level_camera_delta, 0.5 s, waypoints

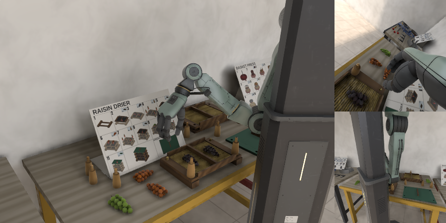R 27 596 1105, 0 100 0, -73 0 -68, 38, tips 19 27 148, 30 84 150, 8 85 150, -13 49 80. Base. Camera 782, 0 41 91, 100 -1 0

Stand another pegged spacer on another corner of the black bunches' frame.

R425412665500521500499t500500500i500500500m500501500r500500500 B500500500
